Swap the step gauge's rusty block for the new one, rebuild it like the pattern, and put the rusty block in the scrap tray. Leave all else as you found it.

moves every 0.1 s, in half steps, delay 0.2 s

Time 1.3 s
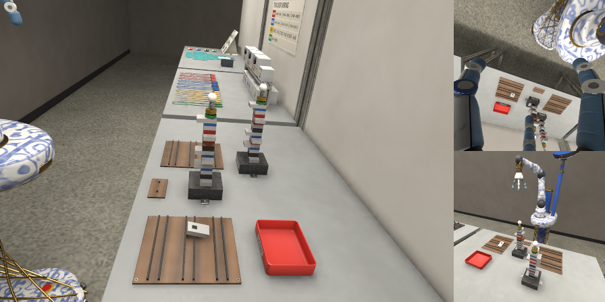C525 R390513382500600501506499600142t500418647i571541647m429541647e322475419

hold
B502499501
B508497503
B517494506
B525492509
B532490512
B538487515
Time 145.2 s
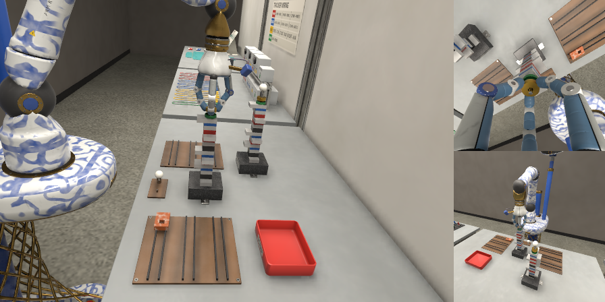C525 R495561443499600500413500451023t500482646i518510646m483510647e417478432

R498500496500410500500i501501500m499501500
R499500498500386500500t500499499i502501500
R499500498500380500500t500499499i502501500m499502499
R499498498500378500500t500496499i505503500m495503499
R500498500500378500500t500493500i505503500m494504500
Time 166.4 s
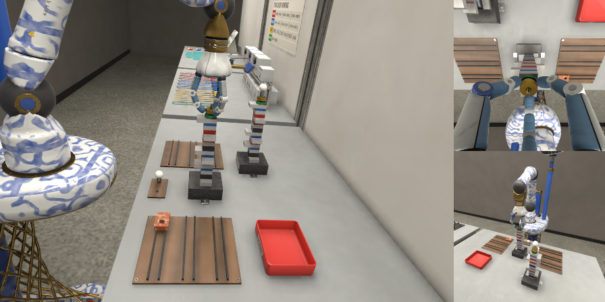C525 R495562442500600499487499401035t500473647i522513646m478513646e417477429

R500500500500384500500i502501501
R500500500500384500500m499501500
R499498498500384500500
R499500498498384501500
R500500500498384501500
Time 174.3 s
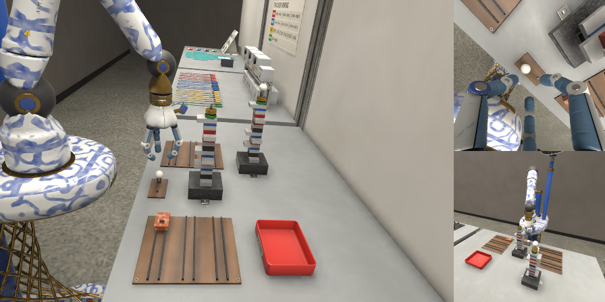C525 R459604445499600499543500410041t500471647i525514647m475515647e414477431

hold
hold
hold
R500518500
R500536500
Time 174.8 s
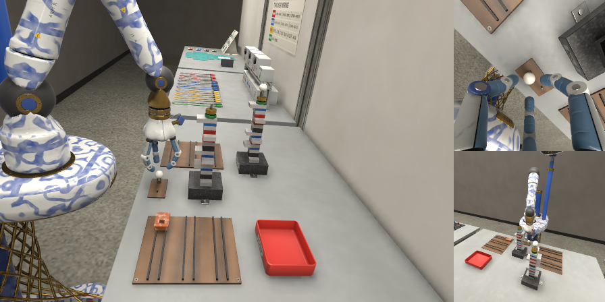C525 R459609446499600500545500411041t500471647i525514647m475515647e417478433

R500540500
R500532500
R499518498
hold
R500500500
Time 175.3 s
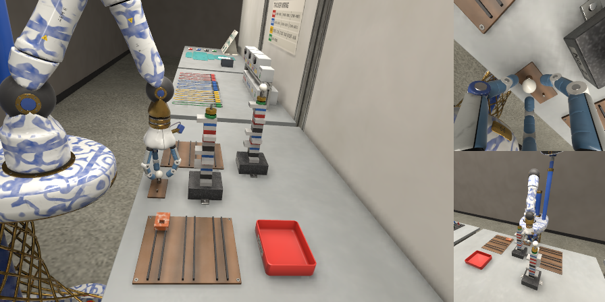C525 R459617446499600500545500411041t500471647i525514647m475515647e424482436

hold
Rt500503500i498499500m502499500
R500502500t500509500i493496500m507496500
R497502499502502499500t500512500i490494500m510494500
R499502498t500512500i489494500m510494500
R500500500t500506500i495497500m505497500
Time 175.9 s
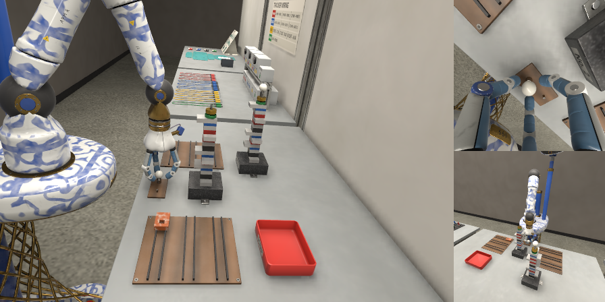C525 R459618446500600500544500410028t500479647i520511647m480512647e425482436

Rt500502499i498499499m502499499
Rt500506497i493496496m508496496
Rt500510494i487492492m513492492
R500498500t500513494i484491491m516491491
R500484500t500512494
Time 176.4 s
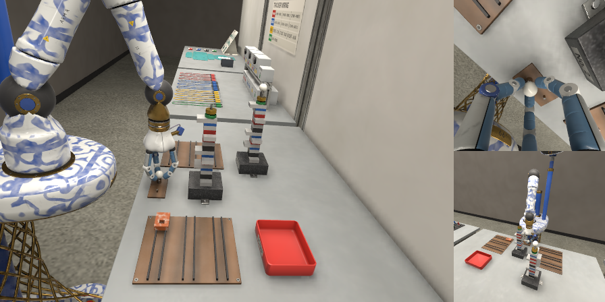C525 R459618446500600501544501410020t500484647i516509647m484510647e425482436

R500466500
R503444501499496498500
R511426503497494499500
R522412511498488501500
R532404517500482500500
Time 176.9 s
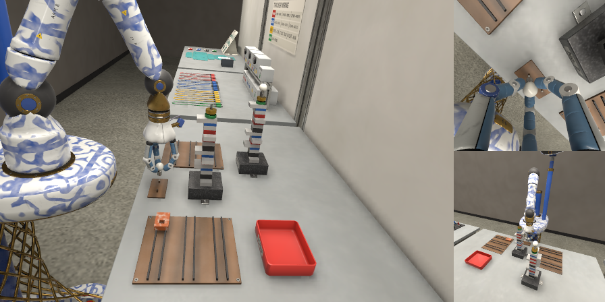C525 R460605446500600500547500412019t500484646i516509646m484509646e415477432

R538400520500478500500
R539400522498476501500
R541402521498476501500
R544402517499476503500
R547402511501476502500
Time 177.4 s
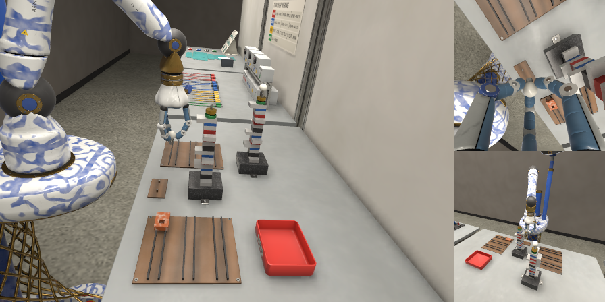C525 R469581451501600500562500422019t500484646i516509646m484510646e406474426

R550404505500476500500
R555410493500474500500
R560418481498474501500
R566432466498476501500
R565448456500478500500
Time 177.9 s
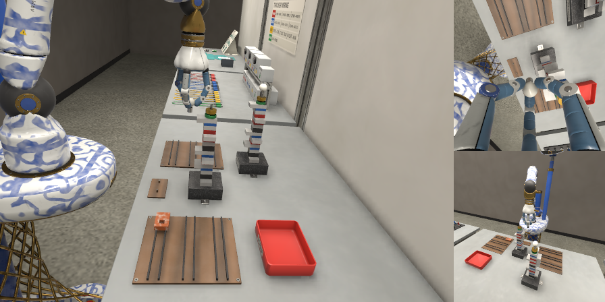C525 R484555450500600500580500439019t500484646i516509646m484510646e408474426

R552470458500482500500
R537486468500488500500
R521494484
hold
hold
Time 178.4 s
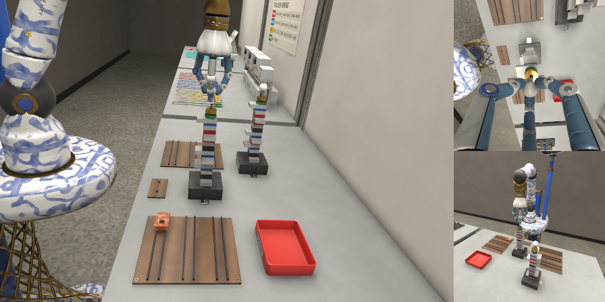C525 R495549443499600500586501449019t500484646i516509646m484510646e416477427

hold
hold
R498506501496498493500
R496510505492498486500
R496512505494500489500
R498512501
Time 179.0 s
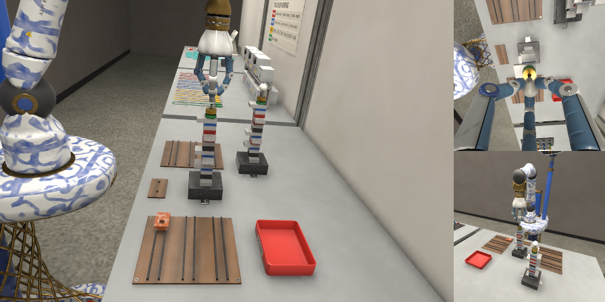C525 R494550443504600498586495450019t500484646i516509646m484510646e413476426

hold
hold
hold
R500500500
hold
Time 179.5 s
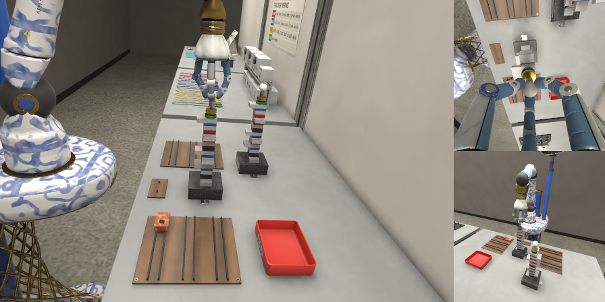C525 R494552443506600497586493449019t500484646i516509646m484510646e412476426

hold
R500506500t500506497i492496496m507495496
R500510500t500499500i499500500m501500500
Ri501500500m499500500
Rt500499500i501501500m499501500
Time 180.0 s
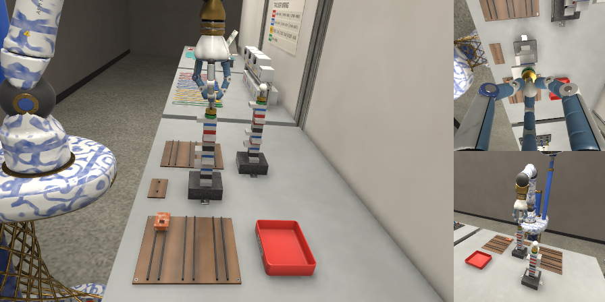C525 R494553443506600497586493449020t500483646i516510646m483510646e413476427

Rt500498500i502501500m499501500
Rt500497500i502501500m498501500
R504496498504500507500t500495500i504502500m496502500
R505492497507500512500t500495500i503501500
R505494497506500511500m499501500
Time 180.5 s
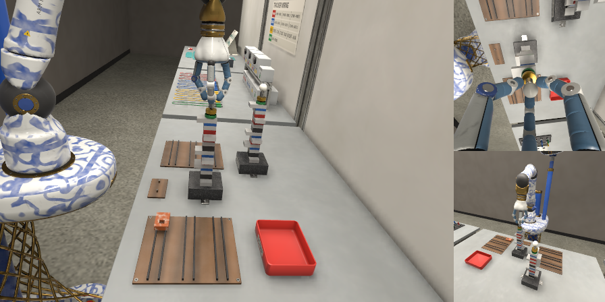C525 R494553443503600499586497449029t500478646i520512647m480512647e414476427

hold
hold
hold
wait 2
Rt500505500i495497500m505497500
Rt500511500i490495500m509494500
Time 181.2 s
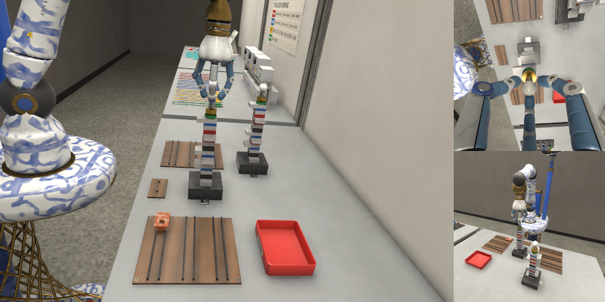C525 R495552443499600500586501449032t500476646i521512647m480512647e416477427

Rt500506498i491495497m508495497
Rt500500499i498499500m500499500
Rt500510495i488493493m512492493
Rt500520490i477487485m524486485
R500498500t500527485i468482476m533482476
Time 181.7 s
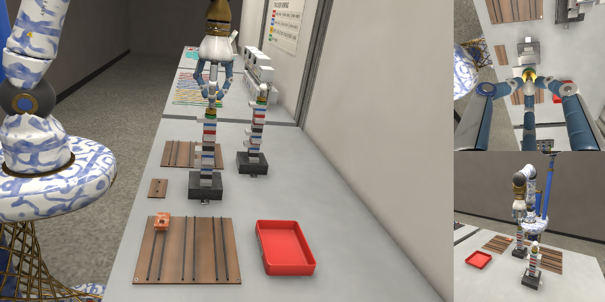C525 R495552443499600500586501449020t500482646i515509646m484509646e416477427

Rm532482476
hold
R500500500
R500506500i470482477
R500512500
R500514500
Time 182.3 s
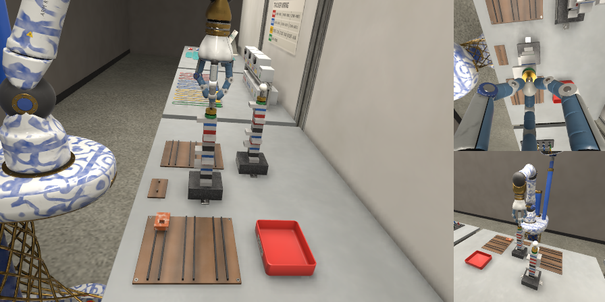C525 R495553443500600500586501449018t500483645i515509646m485509646e416477427

R500518500
hold
hold
R503508501
R502502499
R502496499
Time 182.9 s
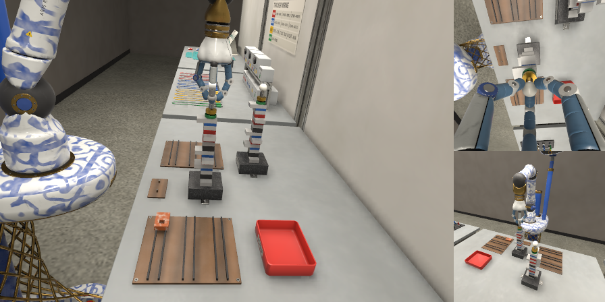C525 R495553443500600500586500449018t500484645i515509646m485509646e416477427

R502492499
R500490500
R500492500
hold
hold
R500496500t500513493i483490490m517490490
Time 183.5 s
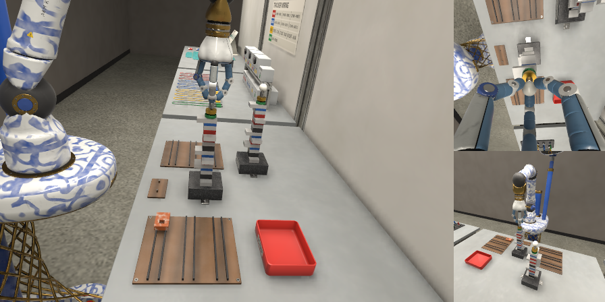C525 R495553443500600500586500449021t500482646i516509647m484510647e416477427

R500500500t500501500i499500500m501500500
R500502500t500499500i501500500m499500500
Rt500499500i501501500m499501500
Rt500498499i501501499m499501499
R500496500t500498500i502501500m498501500
R501478497t500491500i509505500m492504500
R499464489498504501500t500487501i512507500m489506500
R496488459498516501500i509505500m491505500
R495526428500528500500t500495500i505503500
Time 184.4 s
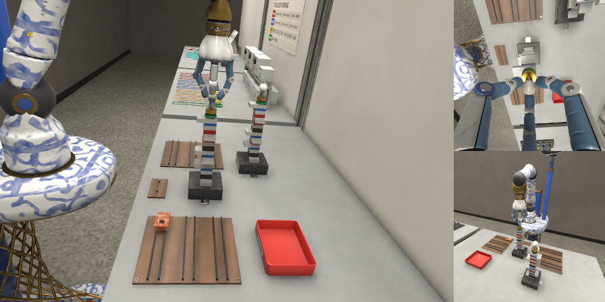C525 R495550443499600500586501449033t500475646i521512646m479513646e416477427

R491554412500536500500
R484568413500538500500
R479576423500538500500
R475582429500538500500
R470586437498538501500
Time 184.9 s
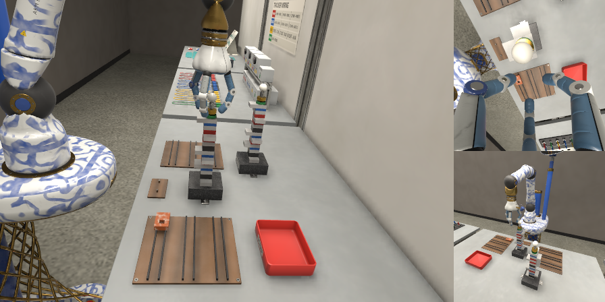C525 R492561423499600500568501427049t500468646i528516646m472517647e415476423

R463590445497536499500
R459594454499536498500
R457596462499536498500
R455596468500536500500
R454596470500534500500
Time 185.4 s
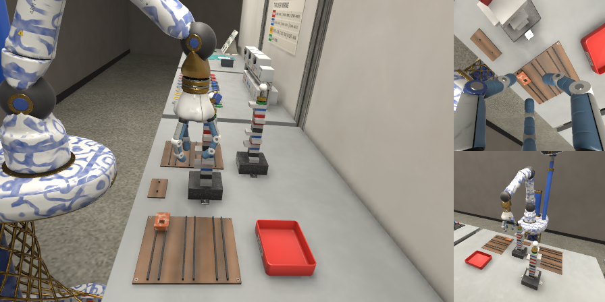C525 R482587408499600500537500407049t500468646i528516646m471517647e418477421

R458594473499532498500
R462588475499530498500
R472570481500522500500
R483550489500512500500
R493526495
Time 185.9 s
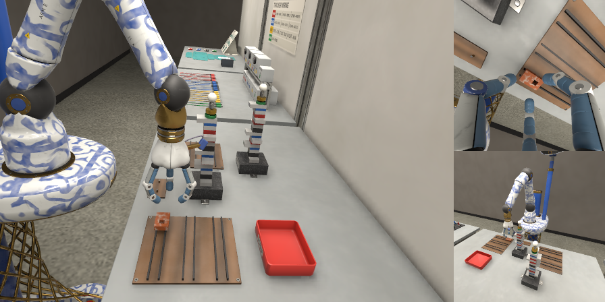C525 R472609401499600500511500401049t500468646i528516646m471517647e429482420

R496510497500502500500
hold
R500498500
R501500502
R500512500
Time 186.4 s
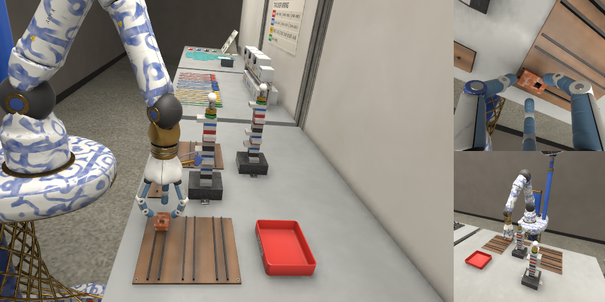C525 R471614400499600500507500400049t500468646i528516646m471517647e432483419

R500524500
R500528500
R500524500
R500514500
hold
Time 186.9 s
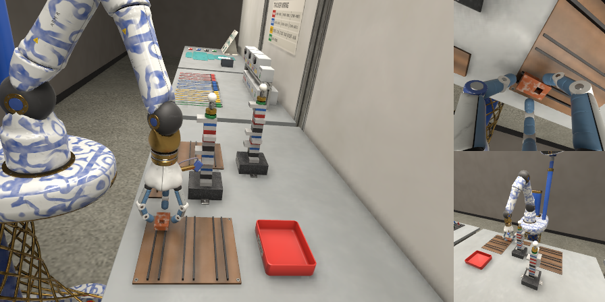C525 R471620400499600500507500400049t500468646i528516646m471517647e436486419

R500500500
hold
Rt500502500i498499500m502499500
R497502499498500501500t500507500i493496500m507496500
R497504499t500511500i490494500m510494500
Rt500511500i490494500m510494500
Rt500511501i500500499m500500499
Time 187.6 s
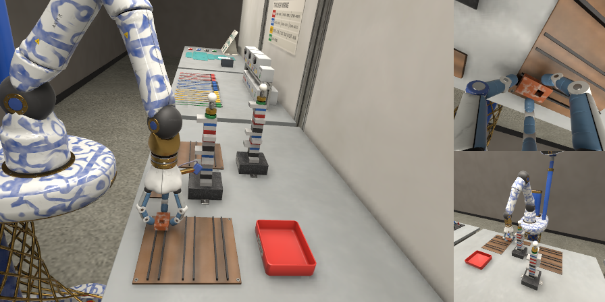C525 R470620400499600499507499400038t500474646i524514647m476514647e437486419

Rt500501499i495498498m505498498
Rt500503497i490495495m510495495
Rt500504496i484492494m516492494
R500496500t500506497
R500486500i485495494m515495494
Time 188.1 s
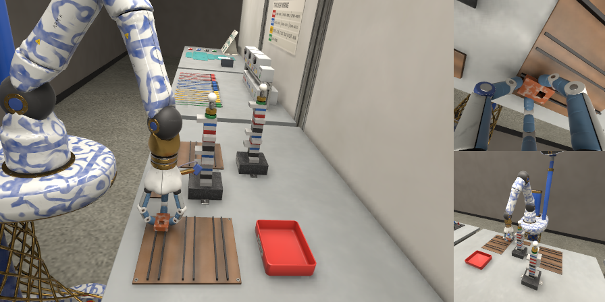C525 R470621400498600499507499400032t500479646i522511646m477511646e437486419

R504472498i485496494m515496494
R521456493500494500500
R544448489500488500500
R576464481500478500500i485497494m515497494
R603484471500472500500
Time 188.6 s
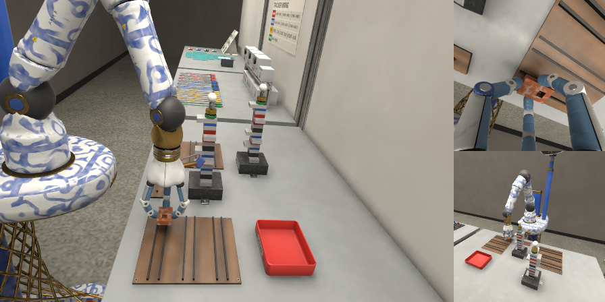C525 R477611399499600499513500401031t500479645i522511647m478511646e433484420

R615496469500468500500
R615498469500466500500
R615498469499466498500t500504498
R615498469501468497500
R616498471501468497500
